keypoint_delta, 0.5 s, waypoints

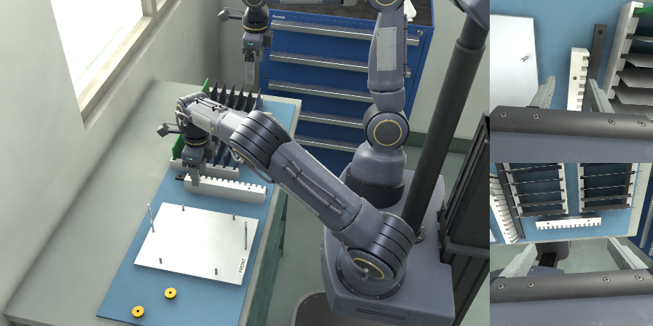R 31 781 1229, 0 100 0, 22 0 98, 110. L -120 977 1004, 0 100 0, 24 1 97, 50. Base. Camera 1058, 0 68 73, 100 0 0

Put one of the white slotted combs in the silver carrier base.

R500500500500500500500500500 L570505494499500501500500500 B500500500
